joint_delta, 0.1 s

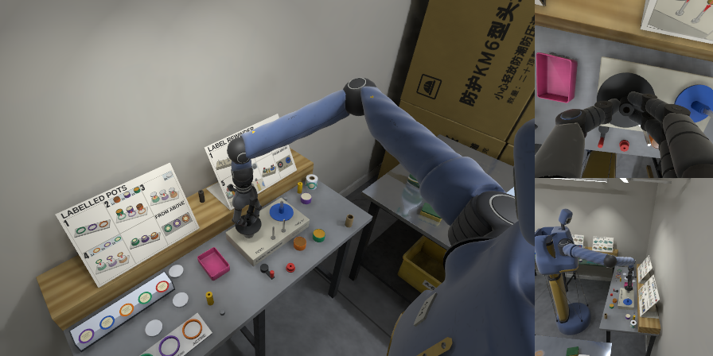R joints 96 49 -117 94 -69 2 -121, 776 -401 143, -2 -2 -100, -24 -97 2, 11, tips 0 -17 176, 15 15 178, -15 18 177. Torso joints 835. Base. Camera 279 354 1155, 35 -67 -66, -88 -47 0

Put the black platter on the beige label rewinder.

R478495498489519488495489t500507497i500495498m500494498 B500500500
